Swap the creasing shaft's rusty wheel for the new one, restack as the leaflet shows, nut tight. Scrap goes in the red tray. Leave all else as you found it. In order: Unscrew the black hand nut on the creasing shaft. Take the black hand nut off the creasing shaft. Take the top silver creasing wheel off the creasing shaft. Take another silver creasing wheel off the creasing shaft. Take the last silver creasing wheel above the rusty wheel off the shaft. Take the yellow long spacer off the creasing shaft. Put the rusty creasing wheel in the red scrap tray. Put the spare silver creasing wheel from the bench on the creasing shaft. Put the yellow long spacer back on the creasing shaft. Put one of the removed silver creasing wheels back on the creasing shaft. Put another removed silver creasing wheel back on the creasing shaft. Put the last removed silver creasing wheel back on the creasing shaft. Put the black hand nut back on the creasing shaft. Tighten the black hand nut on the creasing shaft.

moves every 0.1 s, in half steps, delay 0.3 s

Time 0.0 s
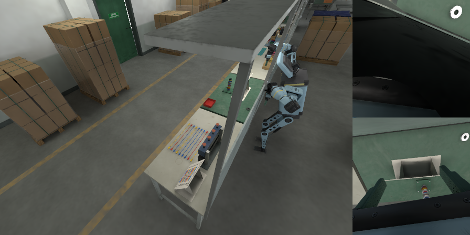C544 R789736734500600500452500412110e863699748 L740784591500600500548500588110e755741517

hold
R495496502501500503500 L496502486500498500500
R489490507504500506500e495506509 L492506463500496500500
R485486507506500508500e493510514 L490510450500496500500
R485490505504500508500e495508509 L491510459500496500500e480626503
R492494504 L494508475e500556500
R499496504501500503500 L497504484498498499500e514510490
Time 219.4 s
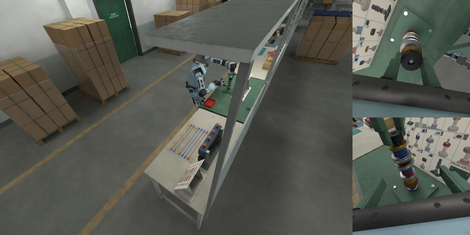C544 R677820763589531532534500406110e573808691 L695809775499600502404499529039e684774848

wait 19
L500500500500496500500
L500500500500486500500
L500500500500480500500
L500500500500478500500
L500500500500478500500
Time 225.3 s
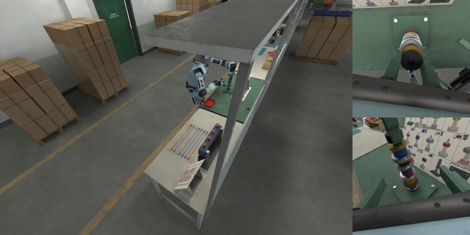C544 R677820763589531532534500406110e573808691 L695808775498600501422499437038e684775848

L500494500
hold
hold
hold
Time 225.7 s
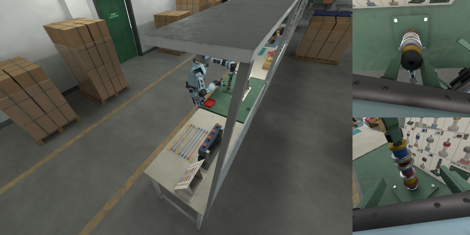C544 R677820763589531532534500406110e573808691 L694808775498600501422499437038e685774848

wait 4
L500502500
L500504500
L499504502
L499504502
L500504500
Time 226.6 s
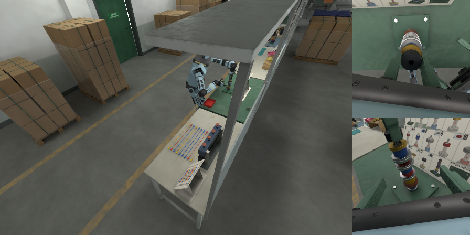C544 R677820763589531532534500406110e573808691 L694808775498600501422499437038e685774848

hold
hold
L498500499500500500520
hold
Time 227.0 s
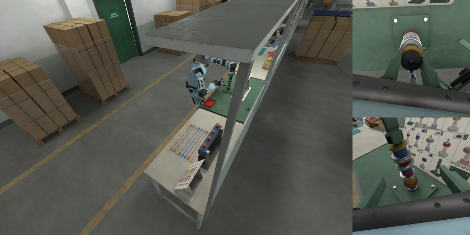C544 R677821763589531532534500406110e573808691 L694809775498600501422499437038e685775848

hold
hold
hold
hold
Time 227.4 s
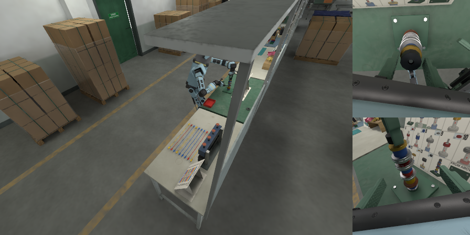C544 R677820763589531532534500406110e573808691 L694809775498600501422499437058e685775848

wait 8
L501500503500500500497
hold
L500500500500500500497
hold
L500500500500500500497
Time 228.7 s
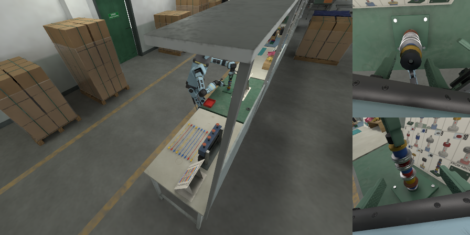C544 R677820763589531532534500406110e573808691 L694809775498600501422499437055e685775848

L500500500
L500500500500500500497
hold
L500500500500500500497
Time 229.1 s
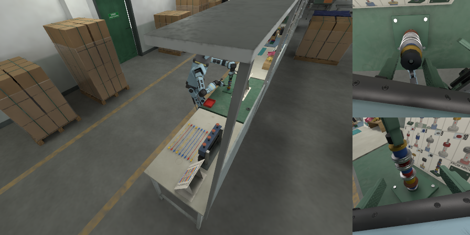C544 R677820763589531532534500406110e573808691 L694809775498600501422499437049e685775848

hold
L500500500500500500497
hold
L500500500500500500497
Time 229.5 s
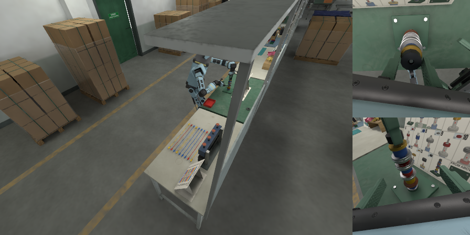C544 R677820763589531532534500406110e573808691 L694809775498600501422499437043e685775848

hold
L500500500500500500497
hold
hold
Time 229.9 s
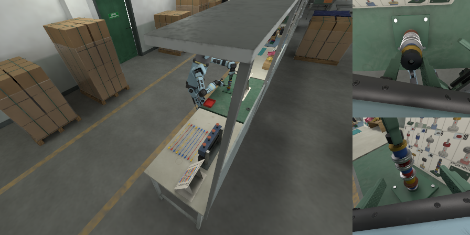C544 R677820763589531532534500406110e573808691 L694809775498600501422499437039e685775848

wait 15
L500500500500492500500
L500500500500480500500
L500500500500472500500
L500500500500470500500
L500500500502468501500
L500500500500466500500
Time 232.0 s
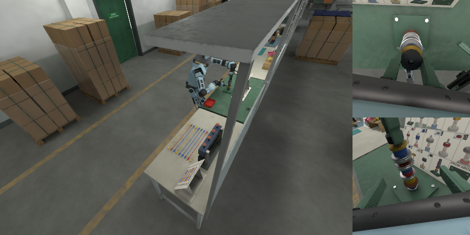C544 R677820763589531532534500406110e573808691 L694809775498600501430499428039e685775848

L500500500498512499500
hold
L500500500500512500500
hold
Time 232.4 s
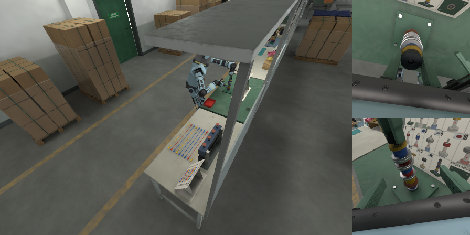C544 R677820763589531532534500406110e573808691 L694809775499600501438500421040e684776848

hold
L500500500500500500519
hold
hold
hold
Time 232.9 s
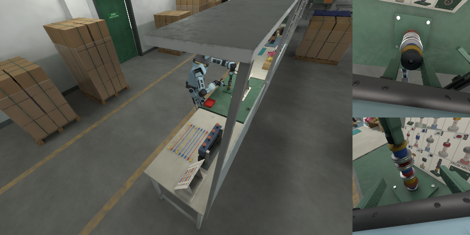C544 R677820763589531532534500406110e573808691 L694809775499600501434500425042e684776848

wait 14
L500500500500502500500
hold
L500500500500502500500
hold
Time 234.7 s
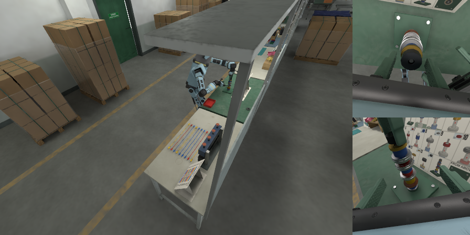C544 R677820763589531532534500406110e573808691 L694809775499600501434500425059e684776848

hold
hold
L502500501
hold
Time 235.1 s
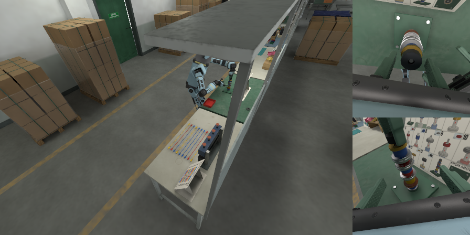C544 R677820763589531532534500406110e573808691 L694809775499600501433500426059e684776848

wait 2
L501500498500500500492
hold
L500500500500500500492
L500500500500500500492
hold
L500500500500500500492
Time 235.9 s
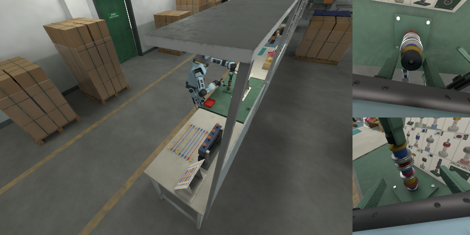C544 R677820763589531532534500406110e573808691 L695809775499600501433500426050e684776848

hold
hold
hold
L499500502500500500492
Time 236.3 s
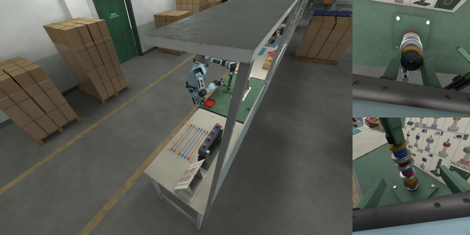C544 R677820763589531532534500406110e573808691 L694809775499600501433500426039e684776848

hold
L500500500
hold
hold
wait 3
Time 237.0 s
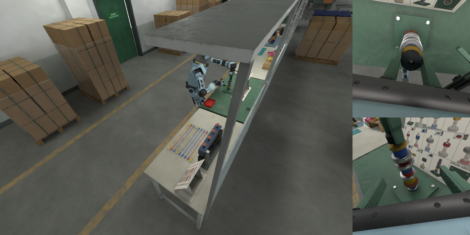C544 R677820763589531532534500406110e573808691 L694809775499600501433500426039e684776848

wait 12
L500500500500496500500
L500500500500488500500
L500500500500480500500
L500500500500478500500
L500500500500478500500
L500500500500478500500
L500500500500474500500
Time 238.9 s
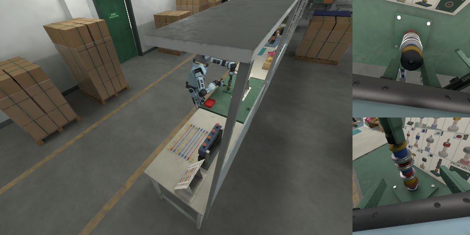C544 R677820763589531532534500406110e573808691 L694809775499600501441500419039e684776848

L500500500502474501500
L500500500500476500500
L500500500501476498500
L499500502501476498500
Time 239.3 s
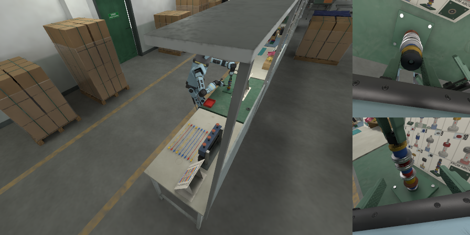C544 R677820763589531532534500406110e573808691 L694809775499600501454500411040e684777847

L502500501500476500500
L502500501502476501500
L502500501502476501500
L502500501503474499500
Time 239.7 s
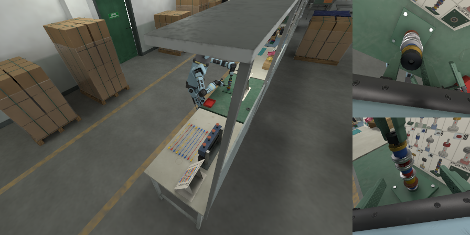C544 R677820763589531532534500406110e573808691 L694809775499600500470500405038e684778847

L502500501501474498500
L499500502501474498500
L499500502503474499500
L500500500502474501500
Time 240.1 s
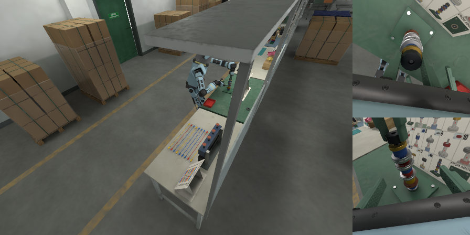C544 R677820763589531532534500406110e573808691 L695809775498600501484500401039e683778847

L502500501502474501500
L501500503503474499500
L499500502503476499500
L499500502503476499500
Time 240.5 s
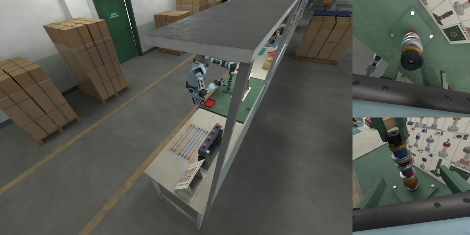C544 R677820763589531532534500406110e573808691 L694809775498600500501500400040e683779847

L500500500502476501500
L500500500502482501500
hold
hold
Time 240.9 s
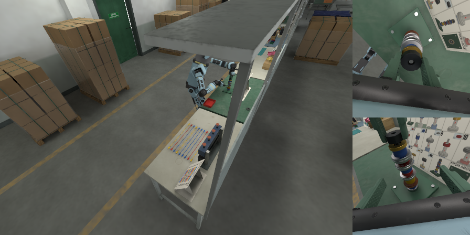C544 R677820763589531532534500406110e573808691 L694809775499600500518501402039e683780846

L500500500503492499500
L500500500503468499500
L500500500503442499500
L502500501503426499500
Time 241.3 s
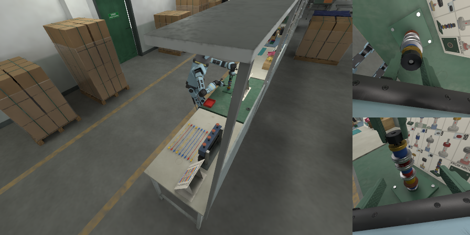C544 R677820763589531532534500406110e573808691 L695809775498600500523501403038e683780846

L500500500504424499500
L500500500504426499500
L500500500502434501500
L499500502502456501500
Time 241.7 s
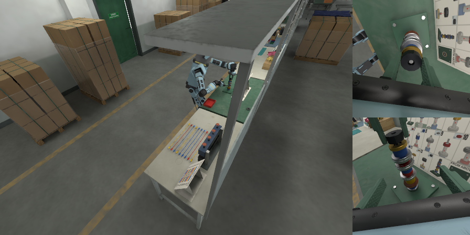C544 R677820763589531532534500406110e573808691 L695809775499600501560501420040e682782845

L499500502502480501500
hold
hold
L500500500500500500500
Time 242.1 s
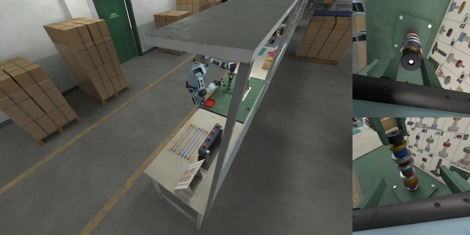C544 R677820763589531532534500406110e573808691 L695809775499600500585501447040e681784845

hold
L500498500
Le505492504
L500496500
L500500500
hold
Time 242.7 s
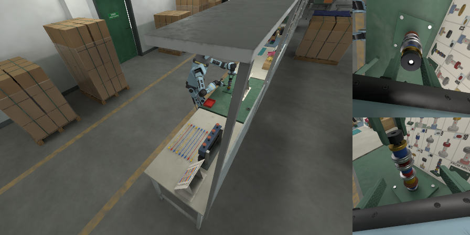C544 R677821763589531532534500406110e573808691 L695809775499600501585501447039e681783845

hold
hold
hold
hold
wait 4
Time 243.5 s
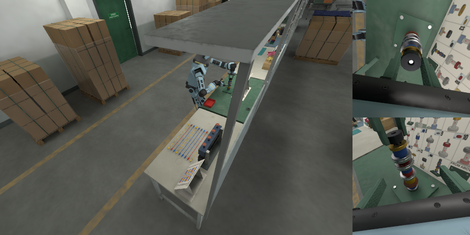C544 R677820763589531532534500406110e573808691 L695809775499600501585501447039e682783845

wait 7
L500500500500500500520
hold
hold
hold
hold
hold
hold
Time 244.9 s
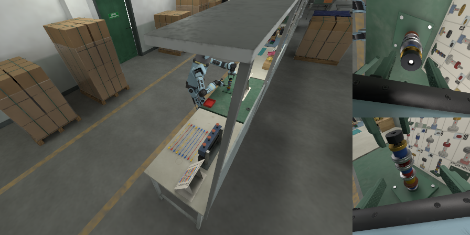C544 R677820763589531532534500406110e573808691 L695809775499600501585501447059e682783845

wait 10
L500500500500510500500
L500500500500534500500
L500500500500554500500
L500500500499560502500
L498500499499562502500
L500500500497562501500
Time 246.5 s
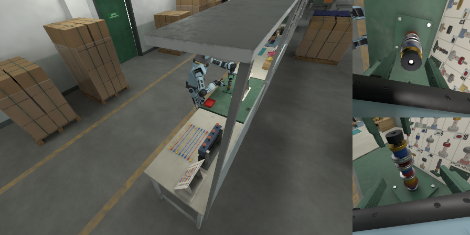C544 R677820763589531532534500406110e573808691 L695809775499600501571501430059e682782845

L500500500497562501500
L500500500500562500500
L500500500500562500500
L498500499497562501500
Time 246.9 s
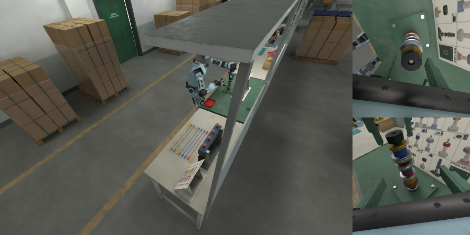C544 R677820763589531532534500406110e573808691 L695809775498600500538501407059e683781846

L499500502497562501500
L500500500500562500500
L500500500500562500500
L498500499499562502500
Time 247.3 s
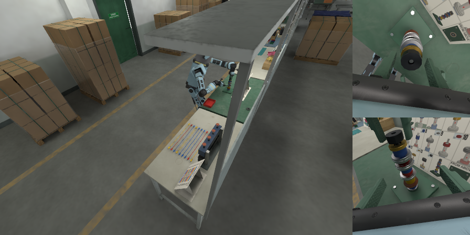C544 R677820763589531532534500406110e573808691 L694809775498600500487499401059e683779847

L500500500499562502500
L502500501498562499500
L500500500498562499500
L500500500500562500500
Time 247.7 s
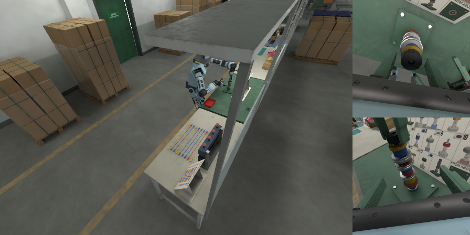C544 R677820763589531532534500406110e573808691 L694809775497600500443499417059e684778847

L500500500499562502500
L500500500499562502500
L500500500498562499500
L500500500498562499500
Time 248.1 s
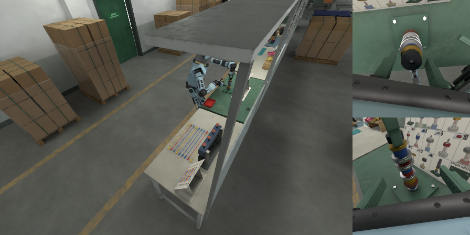C544 R677820763589531532534500406110e573808691 L694809775498600501412498452059e684777848

L499500502500562500500
L500498500499562502500
L500498500499562502500
L500500500500562500500
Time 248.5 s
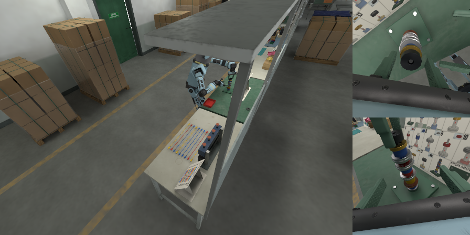C544 R677820763589531532534500406110e573808691 L694809775498600501400498496059e685775848

L500502500498562499500
L500500500497552501500
L500500500500528500500
L500500500500508500500
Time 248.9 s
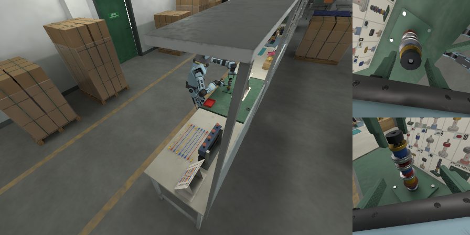C544 R677820763589531532534500406110e573808691 L694809775498600501409497541059e685774848

hold
L502500501500500500500
hold
hold
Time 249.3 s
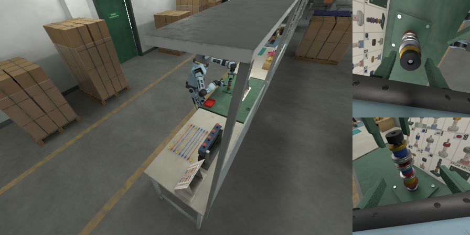C544 R677820763589531532534500406110e573808691 L694809775497600501415497553059e685774848

hold
L500500500500500500497
hold
L500500500500500500497
hold
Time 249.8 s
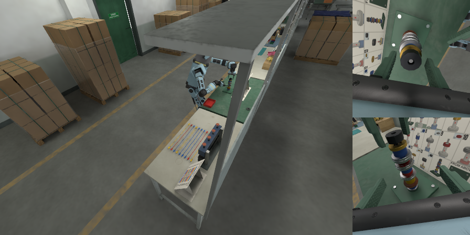C544 R677820763589531532534500406110e573808691 L695809775498600501415497553057e685774848

L500500500500500500497
hold
L500500500500500500497
hold
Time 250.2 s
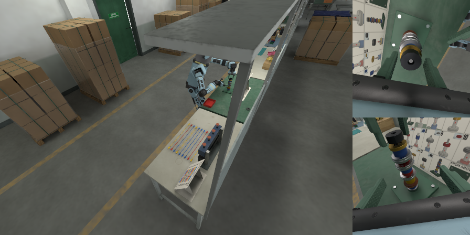C544 R677820763589531532534500406110e573808691 L695809775498600501415497553050e685774848

L500500500500500500497
hold
L500500500500500500497
hold
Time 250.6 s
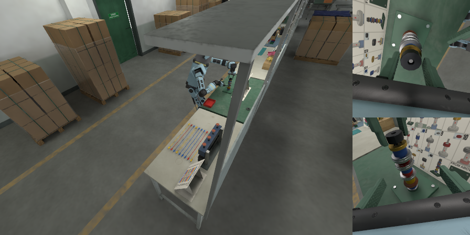C544 R677820763589531532534500406110e573808691 L695809775498600501415497553047e685774848

L500500500500500500497
hold
L498500499500500500497
hold
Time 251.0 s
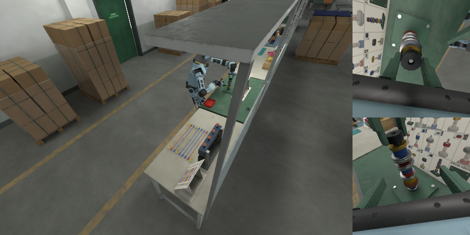C544 R677820763589531532534500406110e573808691 L695809775498600501415497553040e685774848

L498500499500500500497
hold
hold
L500500500
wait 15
L500498500500488500500
L500498500500456500500
L500500500502430501500
L499500502504420501497
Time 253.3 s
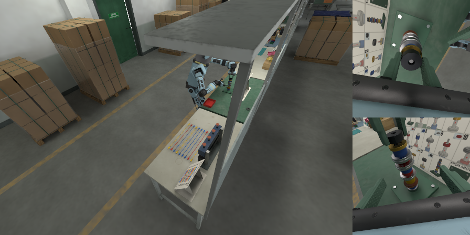C544 R677820763589531532534500406110e573808691 L695809775498600501415498552040e685774848

L500500500502418501497
L500500500502418501500
L499500502502418501500
L500500500502418501500
